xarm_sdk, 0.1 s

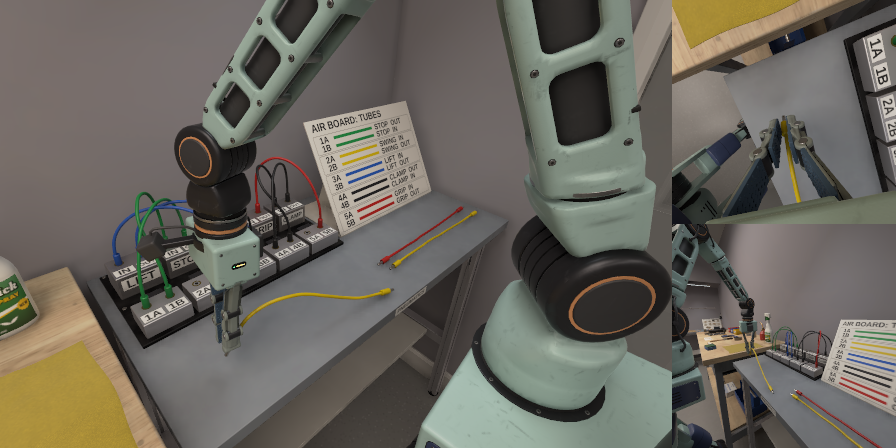R 393 198 91, 1 8 -100, 98 -20 -1, 11. Base. Camera 42 395 518, 53 -67 -52, -77 -64 4
arm.set_servo_cartesian([393.3, 198.4, 91.4, -179.5, -4.4, 78.2])
arm.set_gripper_position(67)
base.move(0.0, 0.0, 0.0)

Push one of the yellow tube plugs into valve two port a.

arm.set_servo_cartesian([406.3, 197.3, 94.4, -180.2, 11.7, 81.7])
arm.set_gripper_position(1)
base.move(-0.2, 0.0, 0.0)
